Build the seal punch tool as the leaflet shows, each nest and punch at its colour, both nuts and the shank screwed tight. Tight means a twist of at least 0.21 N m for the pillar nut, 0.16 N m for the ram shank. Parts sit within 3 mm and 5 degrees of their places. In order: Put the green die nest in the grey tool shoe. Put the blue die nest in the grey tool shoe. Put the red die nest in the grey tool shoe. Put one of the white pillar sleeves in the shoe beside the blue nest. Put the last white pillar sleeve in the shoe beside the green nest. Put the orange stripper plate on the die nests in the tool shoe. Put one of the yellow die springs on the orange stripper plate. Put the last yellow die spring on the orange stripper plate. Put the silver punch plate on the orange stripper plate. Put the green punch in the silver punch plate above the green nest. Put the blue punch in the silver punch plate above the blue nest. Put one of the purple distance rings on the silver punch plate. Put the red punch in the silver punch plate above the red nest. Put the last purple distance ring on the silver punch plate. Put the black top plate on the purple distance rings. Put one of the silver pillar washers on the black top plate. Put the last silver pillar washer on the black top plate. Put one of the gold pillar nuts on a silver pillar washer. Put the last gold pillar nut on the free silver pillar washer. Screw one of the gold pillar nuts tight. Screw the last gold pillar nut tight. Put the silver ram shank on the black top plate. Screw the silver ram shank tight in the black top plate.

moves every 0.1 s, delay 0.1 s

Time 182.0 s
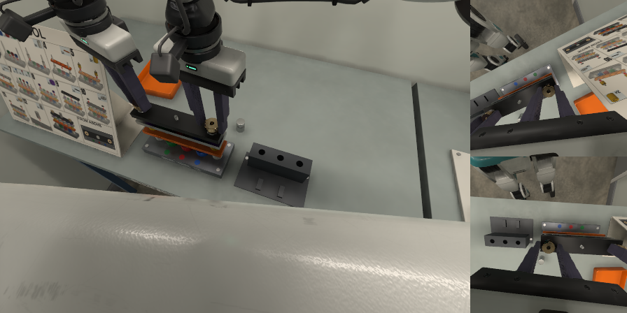C562 R484586313500600500405500532043e557514298 L440586328500600500427500568031e382510282 E505562

R500500500500446500500 L500500500500555500500
R500500500500446500500 L500500500500554500500
R500501500500446500500 L500500500499554500500
R500500500500446500500 L500500500500555500500e500501500
R500500500500450500500 L500500500500555500500
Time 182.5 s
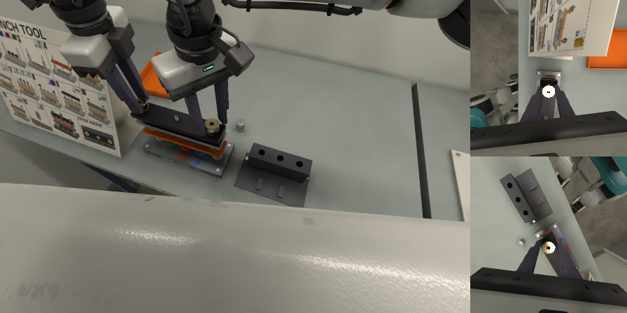C562 R484586313500600500423500436043e558519299 L441587328500600500521500598031e381513283 E505562

R500500500500470500500 L500500500500554500500
R500500500500490500500 L500500500500554500500
L500500500500555500500e500502501
L500500500500551500500
L500500500500532500500
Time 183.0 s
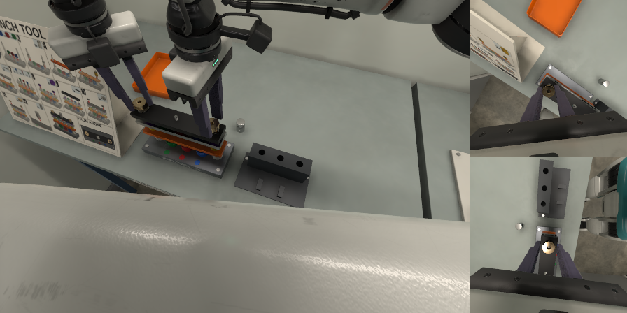C562 R484586313500600500461500408043e558520299 L441587328500600500595500531031e380515283 E505562

hold
hold
R500500500500500500478 L500500500500500500515
L500500500500500500512
hold
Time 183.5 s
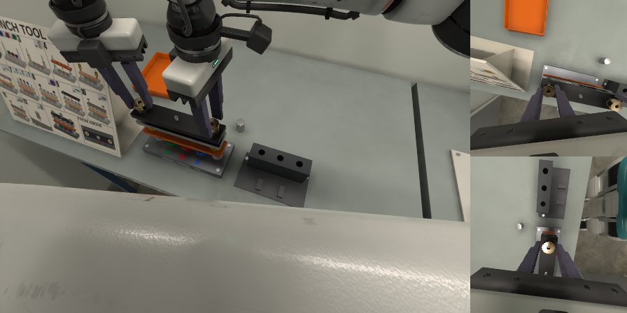C562 R484586313500600500461500408043e558520299 L441587328500600500600500503031e380516283 E505562

hold
hold
hold
L500500500500496500500
L500500500500477500500
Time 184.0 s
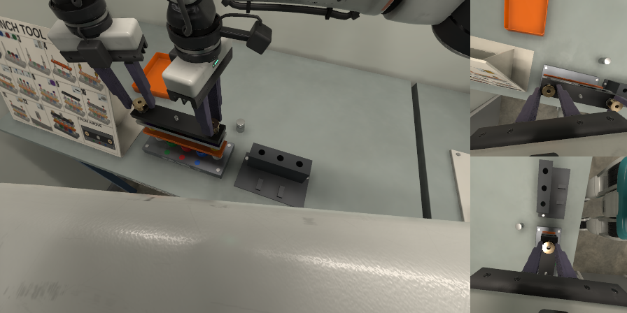C562 R484586313500600500461500408031e558520299 L441587328500600500600500504043e380516283 E505562

L500500500500457500500
L500500500500447500500e501494499
R500500500500503500500 L500500500500445500500
R500500500500522500500 L500500500500446500500
R500500500500543500500 L500500500500446500500
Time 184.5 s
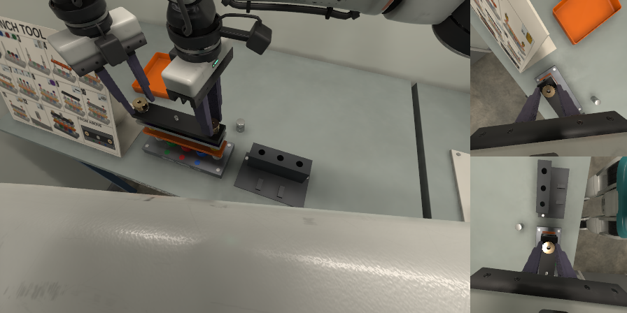C562 R484586313500600500455500411031e558520299 L440587328500600500562500578043e381514283 E505562

R500500500500552500500e499491499 L500500500500445500500e501494499
R500500500500554500500 L500500500500445500500
R500500500500554499500 L500500500500446500500
R500500500500554499500 L500500500500446500500
R500500500500554500500 L500500500500445500500e500494498
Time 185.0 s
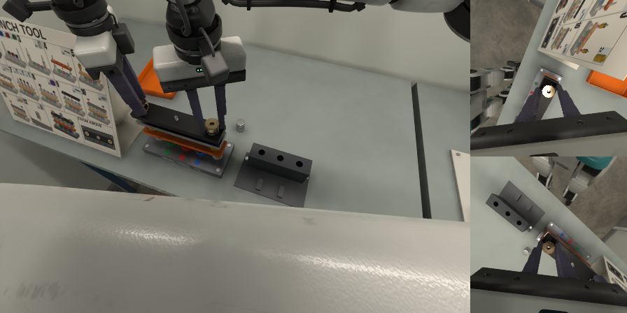C562 R484586313500600500401500488031e557517298 L440587328500600500465500594043e381512283 E505562

R500500500501553500500 L500500500500445500500
R500500500500553499500 L500500500500446500500
R500500500500554500500 L500500500500446500500e501495499
R500500500500554500500 L500500500500446500500
R500500500500554500500e498489497 L500499500500445500500
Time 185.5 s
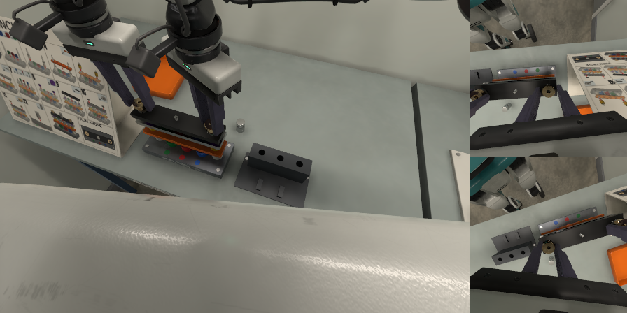C562 R484587313500600500438500579031e557513298 L441587328500600500401500517043e382510282 E505562

R500500500500554500500 L499500500500445501500
R500500500500554500500 L500500500500446501500e503493500
R500500500500553500500 L500500500500446500500
R500500500500553499500 L500500500500445500500
R500500500500554499500 L500500500500445500500e502493499
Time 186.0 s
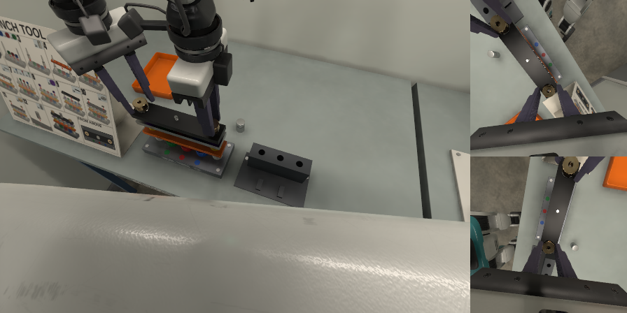C562 R484586313500600500534500594031e556508296 L440587328500600500435500424043e383507282 E505562

R500500500500554500500 L500500500500446500500
R500500500501554500500 L500500500500446500500
R500500500501554500500 L500500500500449501500
R500500499500553499500 L500500500500469501500e503493500
R500500499500553499500e493485493 L500500500500489500500
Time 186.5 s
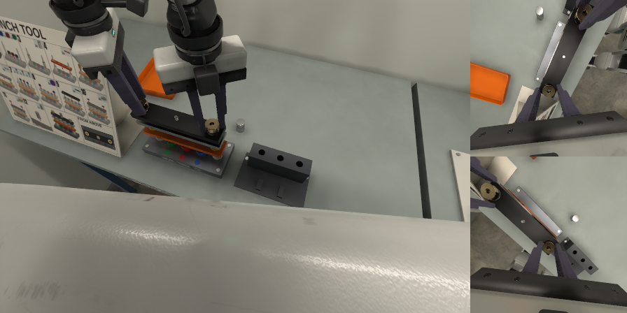C562 R484587313499600500598501519031e555503294 L440587328500600500526500404043e384504281 E505562

R500500499500554499500
R500500499500554499500
R500500499500553499500
R500500499500553499500
R500500499500554499500
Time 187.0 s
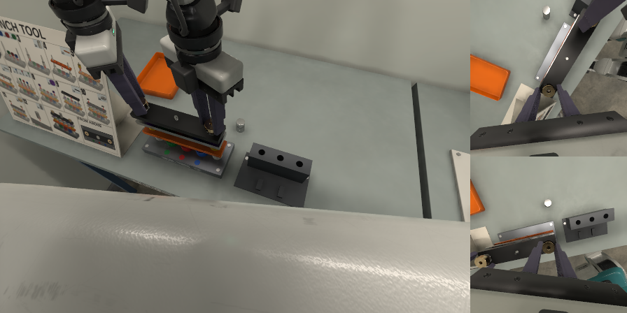C562 R484586313499600500568501427031e552495291 L440587328500600500530500405043e384503281 E505562

R500500499500550500500
R500500500500531500500
R500500500500511500500
hold
R500500500500500500515 L500500500500500500478
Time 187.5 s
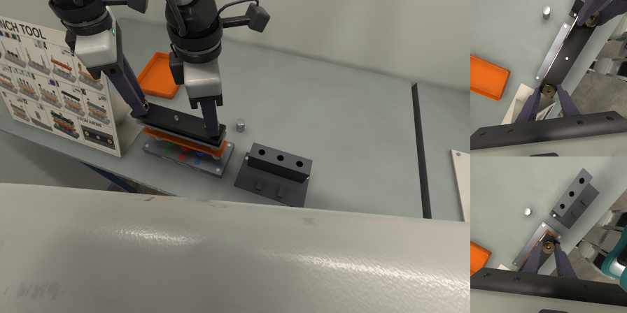C562 R484586313500600500516500401031e549490287 L440587328500600500530500405043e384503281 E505562

R500500500500500500512
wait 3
R500500500
hold
hold
R500500500500477500500
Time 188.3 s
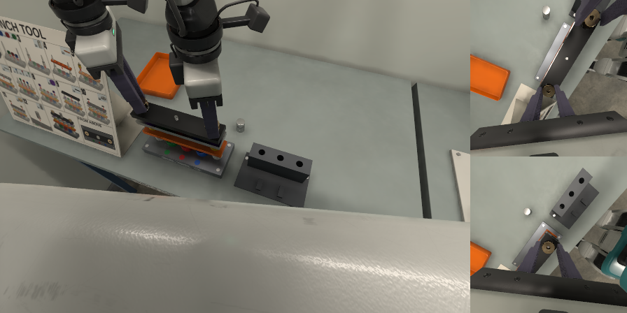C562 R484587313500600500516500401043e549490288 L440587328500600500530500405031e384503281 E505562

R500500500500454500500
R500500500500447500500
R500500500500447500500
R500500500500446500500
R500500501500446500500
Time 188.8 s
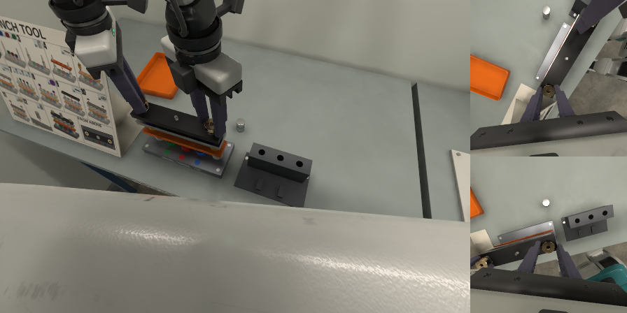C562 R484586313500600500579500438043e552496291 L440587328500600500530500405031e384503281 E505562

R500500500500447500500
R500500500500447500500 L500500500500504500500
R500501500500446500500e503510504 L500500500500523500500
R500501500500446500500 L500500500500544500500
R499500500500447500500 L500500500500553500500
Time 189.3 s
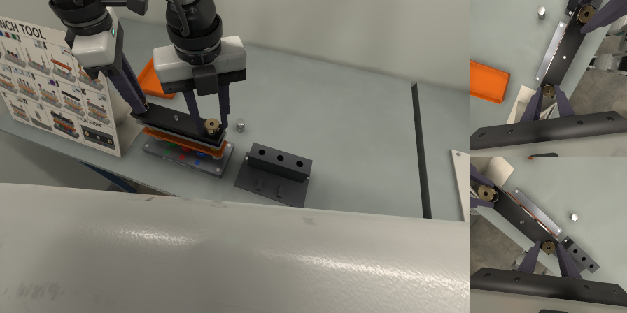C562 R484587313500600500594500535043e555503294 L440587328500600500516500401031e384503281 E505562

R500500500499447500500 L500500500500554500500e498505501
R500500500499446500500 L500500500500554500500
R500500500500446500500 L500500500500555500500
R500500500500447500500 L500500500500555500500e498504500
R500500500500447500500 L500500500500555500500
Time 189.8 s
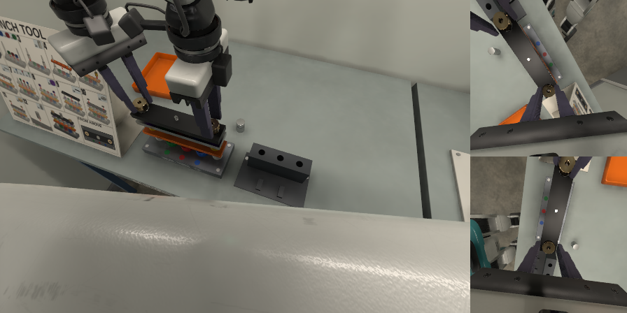C562 R484587313500600500519500598043e556509297 L440587328500600500424500435031e383507282 E505562

R500500500500446500500 L500500500500555500500
R500500500500446500500 L500500500500554500500
R500500500500447500500 L500500499500554500500e499503500
R500500500499447500500 L500500499500555500500
R500500500500446500500e500504501 L499500500500555500500
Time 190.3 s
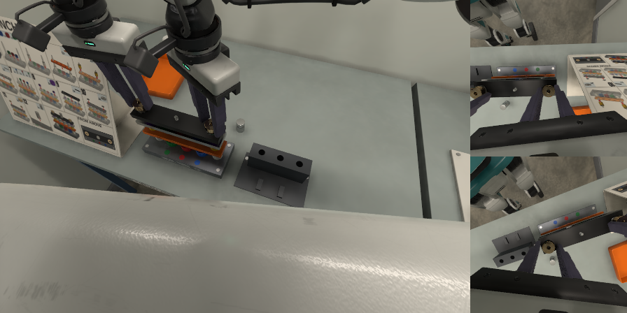C562 R484587313500600500426500568043e557514298 L441587328500600500405500533031e382510282 E505562

R500500500500446500500 L499500500500554500500
R500500499500446500500 L499500500500554500500
R500500500500447500500 L499500500500555500500e499502500
R500500500500447500500 L499500500500555500500
R500500500500446499500 L499500500500554500500
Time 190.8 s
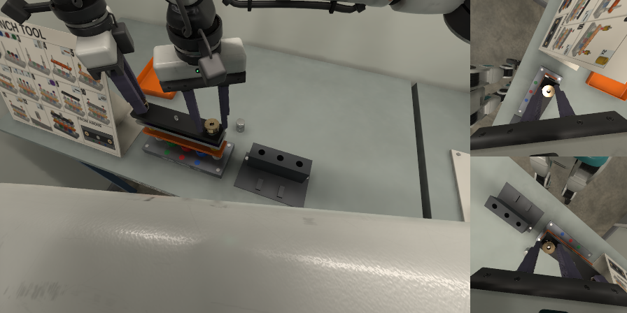C562 R484587313500600500404500472043e558517298 L441587328500600500480500598031e381512282 E505562

R499500500500446500500 L499500500500554500500
R499500500500450500500 L499500500500555500500e500502501
R500501500500469500500 L499500500500555500500
L499500500500554500500
L499500500500554500500e500502501
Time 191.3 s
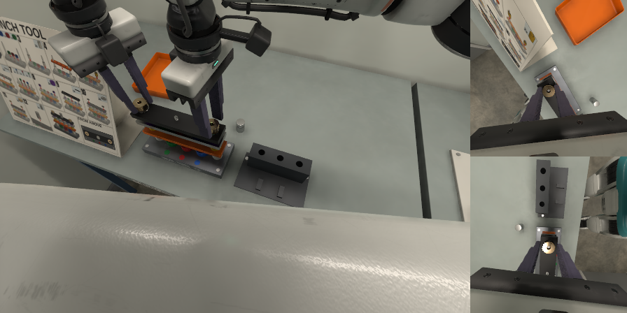C562 R484587313500600500460500408043e558520299 L440587328500600500575500567031e380515283 E505562

L499500501500551500500
L499500501500532500500
hold
hold
R500500500500499500478 L500500501501500500514
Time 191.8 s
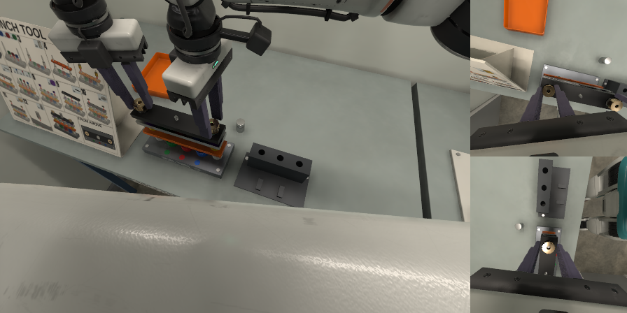C562 R484587313500600500461500408043e558520299 L440587328500600500600500503031e380516283 E505562

L500500501501500500512
hold
hold
hold
hold
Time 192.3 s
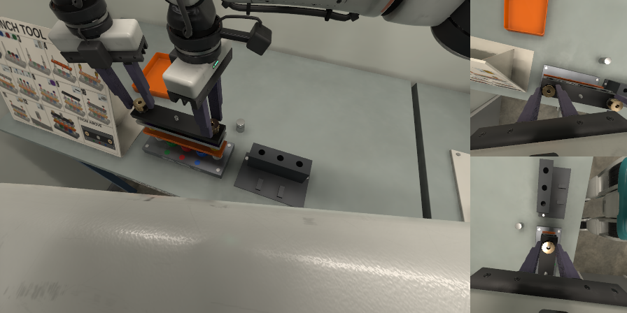C562 R484587313500600500461500408031e558520299 L440587328500600500600500503043e380516283 E505562

L500500499500496500500
L500500499500477500500
L500500500500456500500e501496500
L500500500499447500500
R500500500500504500500 L500500500500446500500
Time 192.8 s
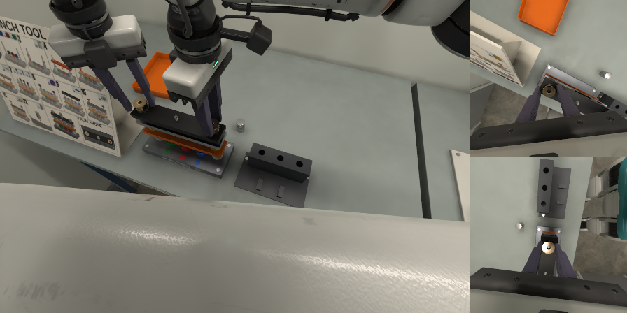C562 R484587313500600500461500408031e558520299 L440587328500600500593500537043e380515283 E505562

R500500500500523500500 L500500500500446500500e501495499
R500500500500543500500 L500500500500445500500
R500500500500552500500 L500500500500445500500
R500500500500554500500e498491499 L500500500500446500500
R500500500500554500500 L500500500500446500500
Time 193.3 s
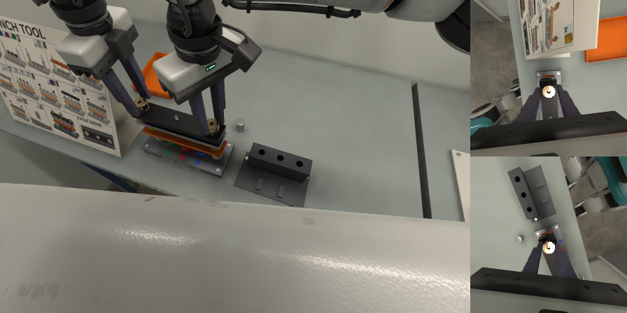C562 R484587313500600500419500441031e558519299 L440587328500600500515500599043e381513283 E505562

R500500500500553500500 L500500500500445500500e501494499
R500500500500553500500 L500500500500445500500
R500500500500554500500 L500499501501446500500
R500500500500554500500 L500500500500446500500e501495499
R500500500500554500500 L500500500500446500500
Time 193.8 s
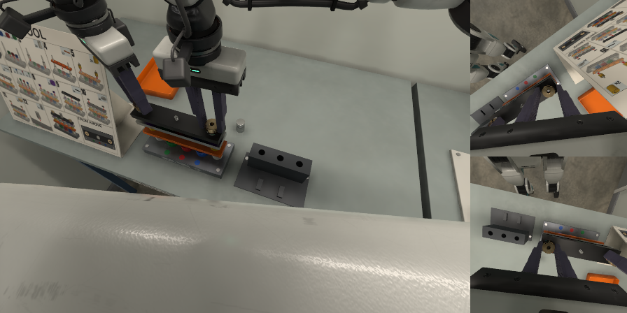C562 R484587313500600500408500538031e557515298 L440587328500600500423500564043e381511283 E505562

R500500500500554500500 L500500500500445500500
R500500500500554500500e497490497 L500500500500445500500e502494500
R500500500500554500500 L500500500500446500500
R500500500500553500500 L500500500500446501500
R500500500500553500500 L500500500500445500500
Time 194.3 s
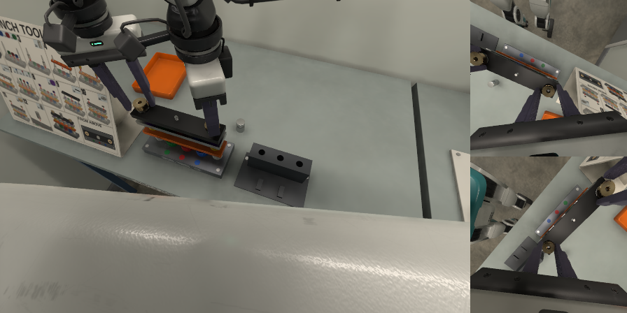C562 R484587313500600500485500599031e557511297 L440587328500600500406500466043e382508282 E505562

R500500500500554500500 L500500500500445500500e502493499
R500500500500554500500 L500500500500446500500
R500500500500554500500e496488496 L500500500500446500500
R500500500500554500500 L500500500500446500500
R500500500500554500500 L500500500500449500500e504492499
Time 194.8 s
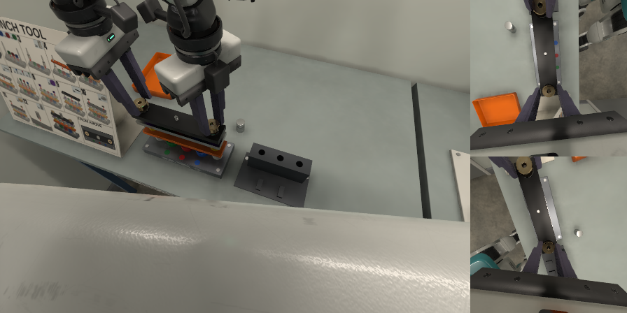C562 R484587313500600500576500565031e555506295 L440587328500600500482500402043e383505282 E505562

R500500500500553500500 L500500500500468500500
R500500500500553500500
R500500500500554500500
R500500500500554500500e493485493
R500500500500554500500
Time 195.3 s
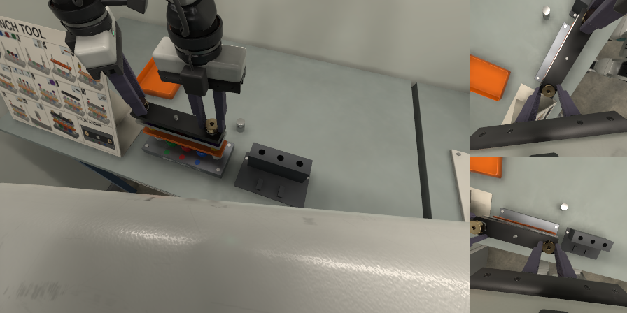C562 R484587313500600500595500469031e554499293 L440587328500600500530500405043e384503281 E505562

R500500500500553499500
R500500500500553499500
R500500500500550500500
R500500500500531500500
R500500500500511499500
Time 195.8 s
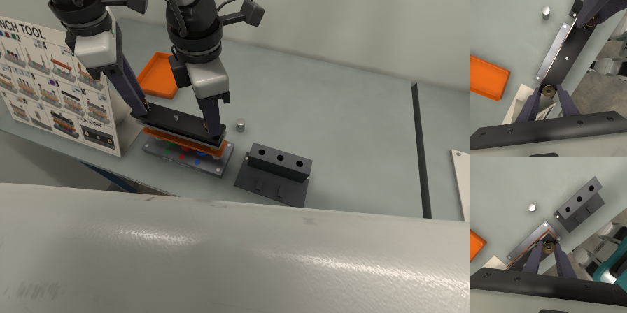C562 R484587313499600500525500403031e550492289 L440587328500600500530500405043e384503281 E505562

hold
R500500500500500500515 L500500500500500500478
R500500500500500500512
hold
hold
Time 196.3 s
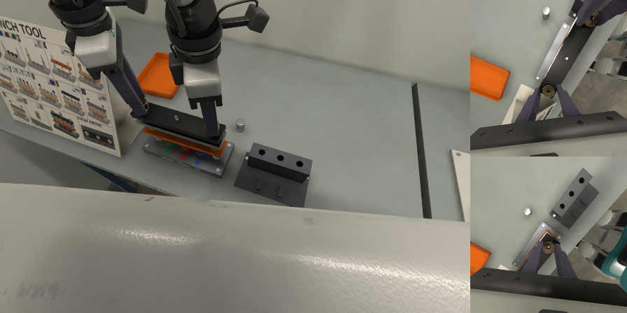C562 R484587313500600500515500401040e549491288 L440587328500600500530500404043e384503281 E505562

hold
hold
hold
hold
R500500500500477500500
R500500500500454500500
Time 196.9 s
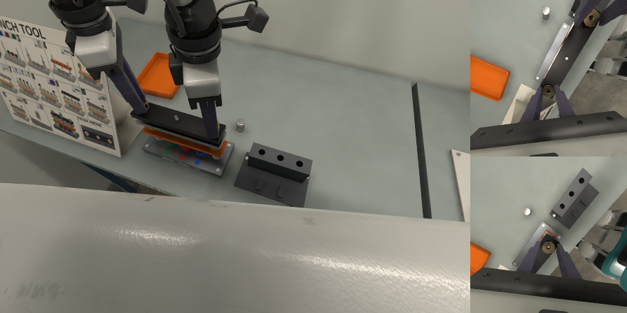C562 R484587313500600500520500402043e549491288 L440587328500600500530500404031e384503281 E505562

R500500500499447500500
R500500500500447500500
R500500500500446501500
R500500500500446500500
R500501500500447500500
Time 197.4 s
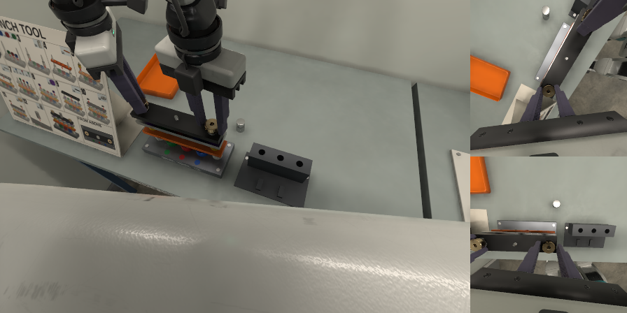C562 R484587313500600500594500465043e553498292 L440587328500600500530500404031e384503281 E505562

R500500500500447500500 L500500500500503500500
R500500500500446500500 L500500500500523500500
R500500500500446500500 L500500500500544500500
R500500500499446500500e502508503 L500500500500552500500
R500500500499447500500 L500500500500554500500
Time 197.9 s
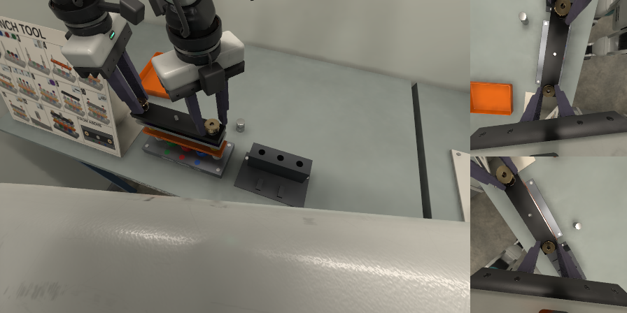C562 R484587313500600500579500562043e555506295 L440587328500600500486500401031e383505281 E505562

R500501499500447500500 L500500500500555500500
R500500500500446501500 L500500500500555500500e499503501
R500500500500446500500 L500500500500554500500
R500500500500447500500 L500500500500554500500
R500500500500447500500 L500500500500555500500
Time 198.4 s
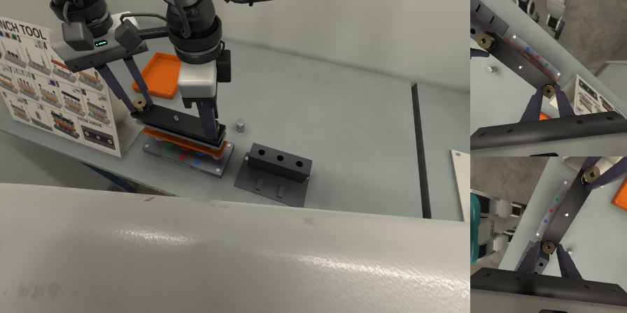C562 R484587313500600500489500599043e556511297 L440587328500600500408500461031e382508282 E505562

R500500500500446500500 L500500500500555500500e499503500
R500500500500446500500 L500500500500554500500
R500500500500446500500 L500500500500554500500
R500500500500447500500 L499500500500555500500
R500500500499447499500 L499500500500555500500e498503500
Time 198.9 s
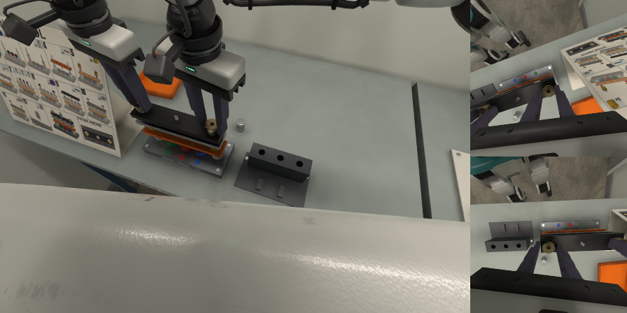C562 R484587313500600500409500542043e557515298 L441587328500600500420500560031e382510283 E505562

R500500500500446499500 L499500500500555500500
R499500500500446500500 L499500500500554500500
R500500500500446500500 L499500500500554500500e499503500
R500500501500447500500 L499500500500555500500
R500500500500447500500 L499500500500555500500
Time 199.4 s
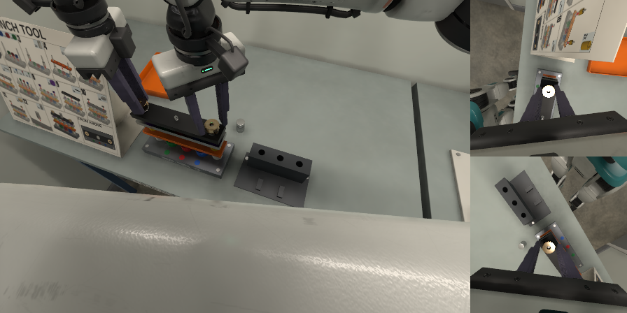C562 R484587313500600500417500444043e557519299 L440587328500600500511500599031e381513283 E505562

R500500500500450500500e500501500 L499500500500554500500e499503500
R500500500500469500500 L499500500500554500500
R499500500500489500500 L499500500500555500500
L499500500500555500500e499502500
L500500500500551500500
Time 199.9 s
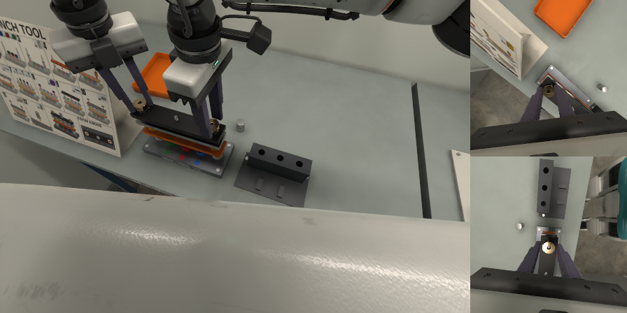C562 R484587313500600500462500408043e558520299 L440587328500600500591500541031e380515283 E505562

L500500500500531500500
L500500500500511500500
hold
R500500500500500500478 L500500500500500500514
L500500500500500500512
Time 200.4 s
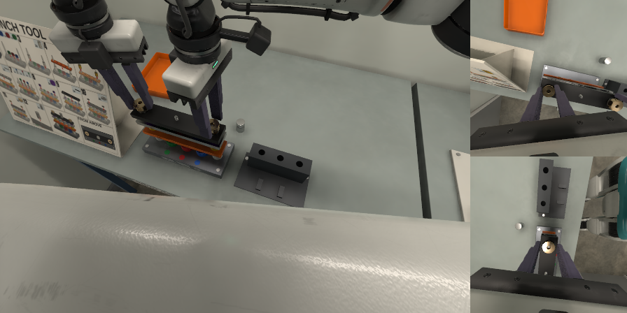C562 R484587313500600500461500408043e558520299 L441587328500600500600500503031e380516283 E505562

hold
hold
hold
hold
L500500500500496500500
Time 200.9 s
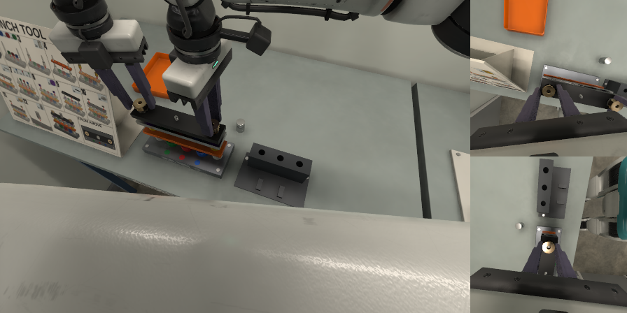C562 R484587313500600500461500408031e558520299 L441587328500600500600500503043e380516283 E505562

L500500500500476500500
L500500500500456500500e501497500
L500500500500448500500
R500500500500504500500 L500500500500446500500e501494499
R500500500500523500500 L500500500500445500500
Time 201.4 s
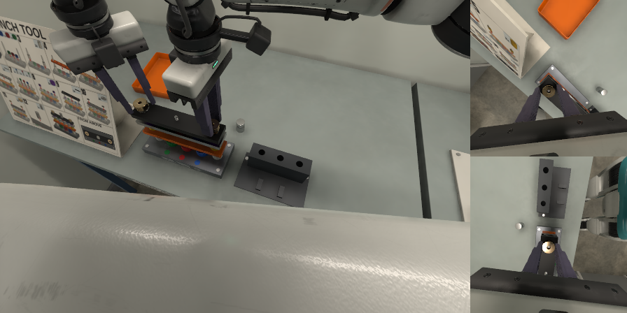C562 R484587313500600500461500408031e558520299 L440587328500600500578500563043e381515283 E505562

R500500500500543500500 L500499501500445500500
R500500500500552500500 L500500500500446500500
R500500499500553500500 L500500500500446500500e500495499
R500500499500554500500 L500500500500445500500
R500500499500554500500 L500500500500445500500
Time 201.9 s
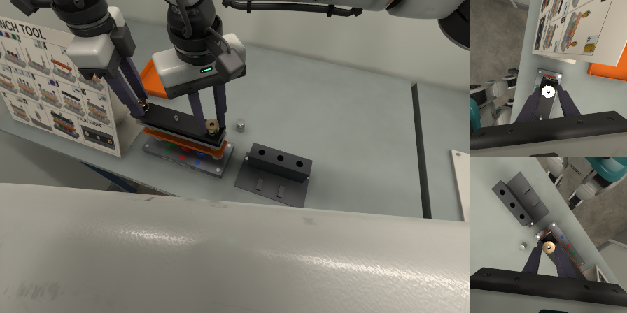C562 R484587313500600500405500468031e558518299 L440587328500600500485500599043e381513283 E505562

R500500499500553500500 L500500500501446500500e500495498
R500500499500553500500 L500499500501446500500
R500500499500554500500e498491498 L500500499500446500500
R500500499500554500500 L500500500500445500500
R499500499500554500500 L500500500500445500500e501494499
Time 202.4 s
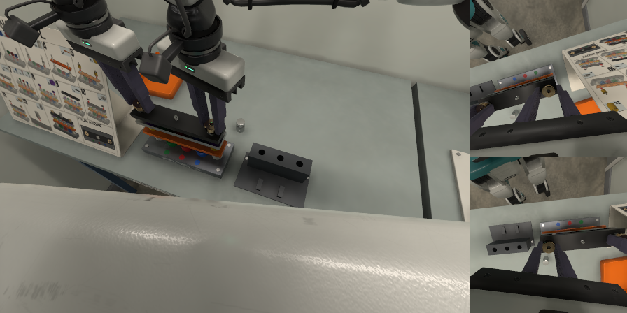C562 R484587313500600500423500564031e557515298 L440587328500600500407500537043e382510282 E505562

R499500499500554500500 L500500500500446500500
R499500499500553500500 L500500500500446500500
R499500499500553500500 L499500500500445500500e502494499
R499500500500554500500 L500500500500445500500
R499500500500554500500 L500500499500446500500
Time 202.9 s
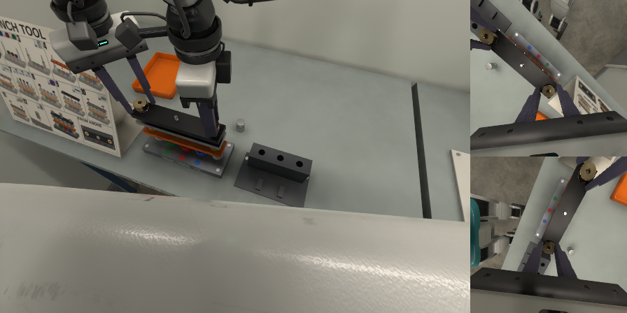C562 R484587313500600500515500599031e556511297 L440587328500600500421500438043e382508282 E505562

R499500500500554500500e498488496 L499500499500446500500
R499500500500554500500 L499500500500445500500
R499500500500554500500 L500500500500446500500e504491500
R499500500501553500500 L500500500500450500500
R499501500501553500500 L500499500500468500500
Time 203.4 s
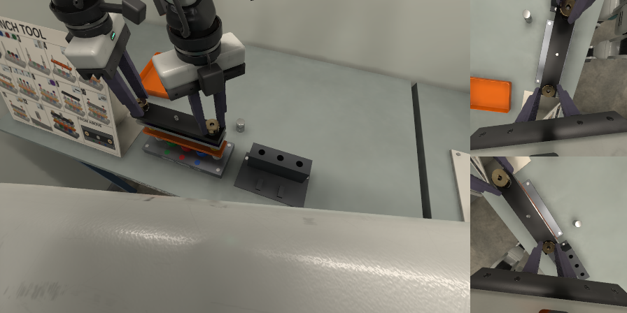C562 R484587313500600499592500539031e555505295 L440587328500600500512500401043e383505281 E505562

R500501500500554500500 L500500500
R500501500500554500500
R500501500500554500500
R500501500500554500500
R500501500500553499500e492485492
